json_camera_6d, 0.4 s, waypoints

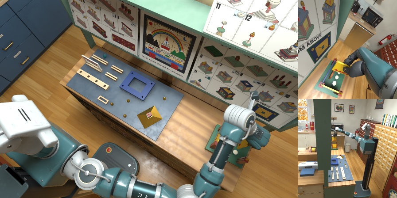R 407 144 752, 14 26 95, 86 45 -25, 0, tips 15 37 124, 25 52 126, 6 53 125, -10 43 56, -22 42 51. Base. Camera 1027, -5 -39 -92
{"arm": {"position": [0.407, 0.144, 0.752], "rotation": [0.498, -0.852, 0.164, 0.856, 0.453, -0.248], "gripper": 0.000, "thumb": [0.015, 0.037, 0.124], "index": [0.025, 0.052, 0.126], "middle": [0.006, 0.053, 0.125], "ring": [-0.010, 0.043, 0.056], "little": [-0.022, 0.042, 0.051]}, "base": [0.000, 0.000, 0.000]}

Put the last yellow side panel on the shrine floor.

{"arm": {"position": [0.460, 0.177, 0.744], "rotation": [0.549, -0.824, 0.141, 0.821, 0.499, -0.277], "gripper": 0.000, "thumb": [0.018, 0.049, 0.120], "index": [0.023, 0.046, 0.124], "middle": [0.006, 0.048, 0.123], "ring": [-0.010, 0.043, 0.056], "little": [-0.021, 0.041, 0.051]}, "base": [0.000, 0.000, 0.000]}
